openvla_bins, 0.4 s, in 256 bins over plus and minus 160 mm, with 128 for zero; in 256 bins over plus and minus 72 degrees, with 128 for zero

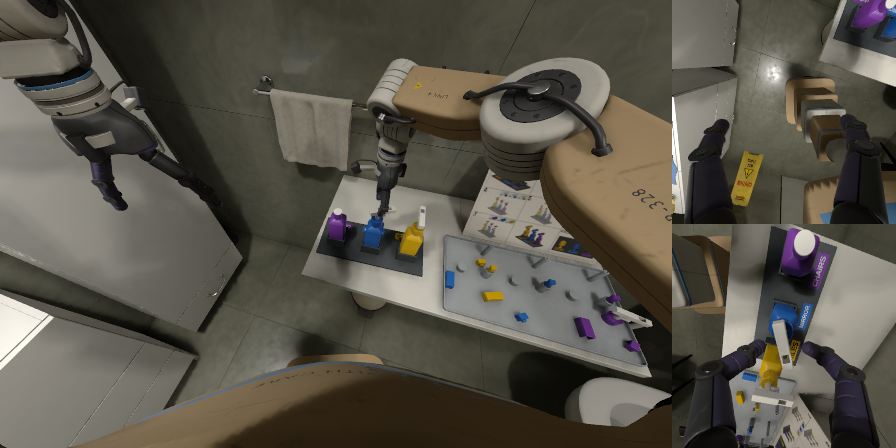R 121 -56 618, 0 60 80, 5 -80 60, 42, tips 0 -30 146, 0 29 147. L -268 -35 353, 0 61 79, 100 -3 2, 126, tips 0 75 146, 0 -74 147. Base. Camera 685, 0 -61 -79

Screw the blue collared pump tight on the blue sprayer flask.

128 128 127 128 76 61 86 128 128 128 128 128 128 128 128 128 128 128 128 255 128 128 128 128 128 128 128 128 128
